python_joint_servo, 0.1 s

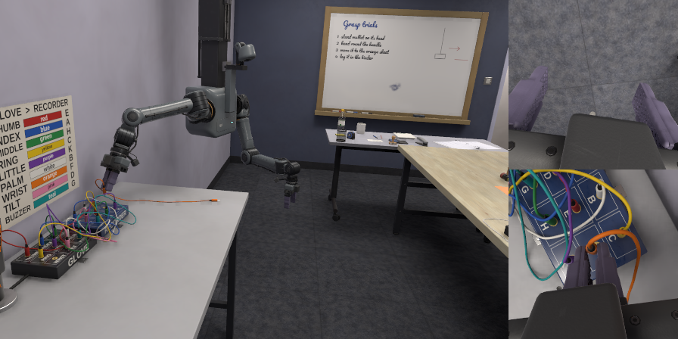R joints 116 49 86 81 54 -3 -135, 68 -906 917, -1 -52 -85, -100 1 0, 11. L joints 16 -6 -25 80 7 -97 19, 489 49 614, 0 0 -100, 0 -100 0, 94. Torso joints 283. Base. Camera 1144 -1954 1436, -39 88 -29, 91 42 5
right.servo_j([2.022, 0.848, 1.506, 1.410, 0.938, -0.046, -2.356])
right.gripper.move(0.011)
left.servo_j([0.274, -0.112, -0.428, 1.395, 0.115, -1.691, 0.327])
left.gripper.move(0.094)
torso.move(0.283)
base.move(0.000, 0.000, 0.000)

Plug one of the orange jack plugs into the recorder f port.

right.servo_j([1.967, 0.858, 1.575, 1.449, 0.887, -0.167, -2.425])
right.gripper.move(0.000)
left.servo_j([0.275, -0.113, -0.427, 1.394, 0.115, -1.691, 0.327])
